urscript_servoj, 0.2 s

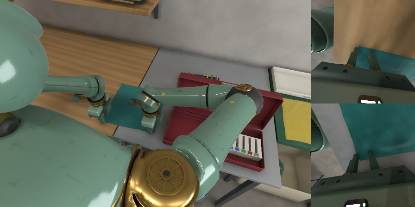R joints 94 38 -111 119 -132 84 -26, 397 -146 14, 1 0 -100, 100 -5 1, 30. L joints 73 27 -85 111 101 -112 26, 404 74 13, -1 0 -100, 100 -5 -1, 30. Torso joints 264. Base. Camera 9 -239 686, 61 12 -78, 20 -98 1
servoj([1.6484, 0.6626, -1.9405, 2.0829, -2.3043, 1.4717, -0.4601]) # right
rq_move(187) # right
servoj([1.2690, 0.4684, -1.4883, 1.9410, 1.7546, -1.9479, 0.4587]) # left
rq_move(185) # left
set_torso([0.264])
set_base([0.000, 0.000, 0.0000])

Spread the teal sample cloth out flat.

servoj([1.6454, 0.6615, -1.9419, 2.0798, -2.3066, 1.4689, -0.4595]) # right
rq_move(201) # right
servoj([1.2589, 0.4705, -1.4851, 1.9332, 1.7486, -1.9383, 0.4438]) # left
rq_move(209) # left
set_base([0.000, 0.000, -0.0003])
